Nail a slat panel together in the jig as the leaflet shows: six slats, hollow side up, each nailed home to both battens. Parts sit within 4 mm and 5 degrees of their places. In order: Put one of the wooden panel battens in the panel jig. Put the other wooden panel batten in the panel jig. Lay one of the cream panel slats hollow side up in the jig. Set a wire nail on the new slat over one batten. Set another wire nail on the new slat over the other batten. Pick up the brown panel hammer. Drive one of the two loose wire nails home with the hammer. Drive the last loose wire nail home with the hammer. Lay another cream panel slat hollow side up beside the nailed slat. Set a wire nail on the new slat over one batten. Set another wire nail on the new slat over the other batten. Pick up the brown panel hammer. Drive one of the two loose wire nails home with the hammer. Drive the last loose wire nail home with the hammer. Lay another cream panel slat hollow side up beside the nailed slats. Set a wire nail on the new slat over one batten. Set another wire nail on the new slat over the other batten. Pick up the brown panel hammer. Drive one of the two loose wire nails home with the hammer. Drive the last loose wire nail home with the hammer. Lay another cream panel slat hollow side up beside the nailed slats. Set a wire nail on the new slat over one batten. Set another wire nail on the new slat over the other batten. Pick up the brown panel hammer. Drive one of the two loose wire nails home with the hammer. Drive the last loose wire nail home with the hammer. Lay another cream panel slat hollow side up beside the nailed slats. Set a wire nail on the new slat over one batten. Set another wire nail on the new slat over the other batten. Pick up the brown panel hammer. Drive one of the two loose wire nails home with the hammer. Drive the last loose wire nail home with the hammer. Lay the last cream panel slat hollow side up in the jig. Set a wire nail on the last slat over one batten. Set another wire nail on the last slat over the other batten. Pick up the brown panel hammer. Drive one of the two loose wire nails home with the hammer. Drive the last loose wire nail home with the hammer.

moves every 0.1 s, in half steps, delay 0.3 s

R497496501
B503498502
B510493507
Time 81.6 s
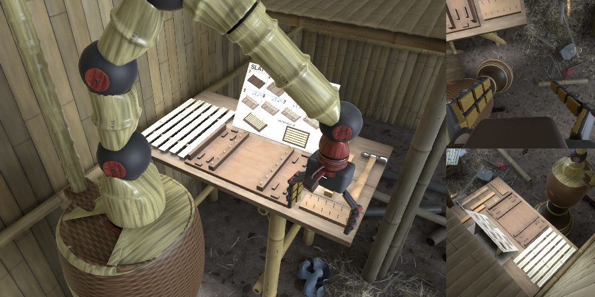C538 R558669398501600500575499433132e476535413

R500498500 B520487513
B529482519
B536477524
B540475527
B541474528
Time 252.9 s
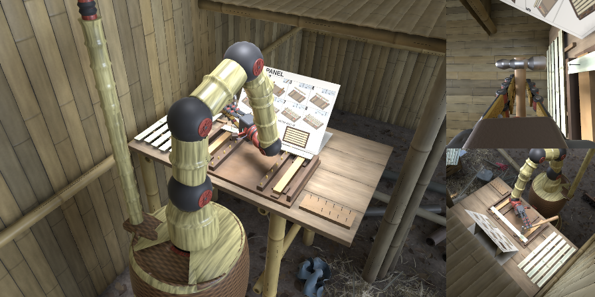C538 R501689566441491580497600509023e512602477

R502448489504500504500
R487628502476500479500
R497546503496500499500
R515342486530500524500
R513312474531498522500
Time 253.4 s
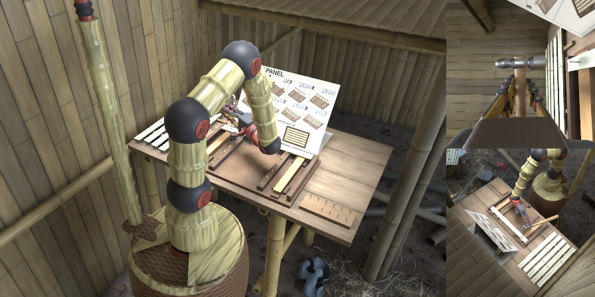C538 R500692566441496580500600505023e511601476

R499412477
hold
hold
R503496500501500501500
hold
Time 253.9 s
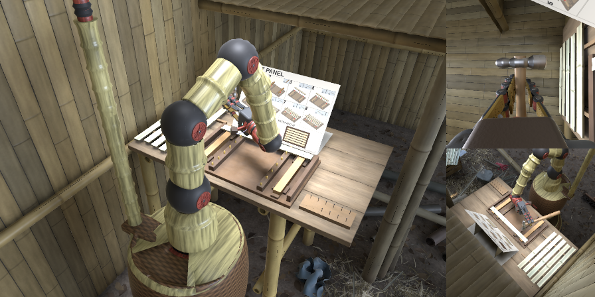C538 R500681563441484579493599515023e509599473

hold
hold
hold
hold
hold
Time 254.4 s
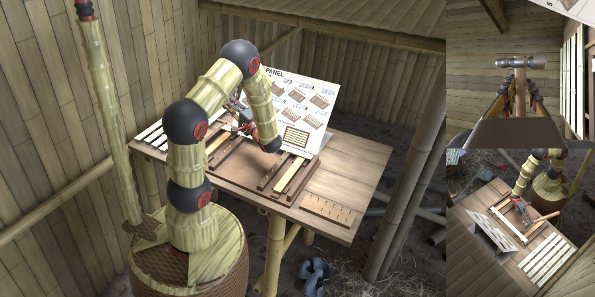C538 R500681564441483579492599515023e510600474

R490628515475502480500
R483718525457502467500
R495564506487500494500
R509358484522500517500
R501448487503500503500
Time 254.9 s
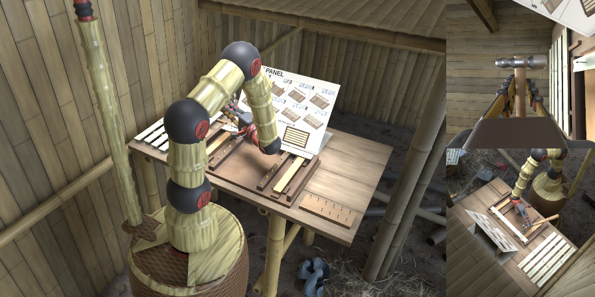C538 R499698566440498580501600504023e511602476

R486630504475500480500
R498550506496500499500
R512366489527500521500
R502448489504500504500e495478488
R486628501476498479500e528542546
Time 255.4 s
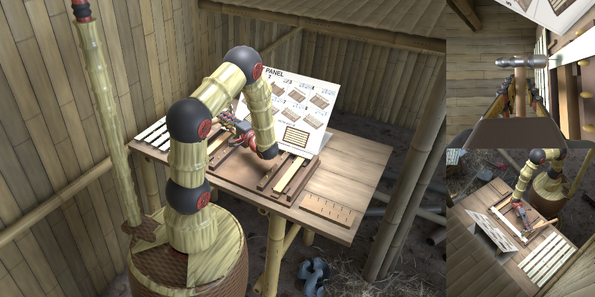C538 R498707567440504580505600498024e513606480

R497548503496500499500e520530528
R512366489527500521500
R502450489504500504500
R485628502475498480500
R496546504496500499500
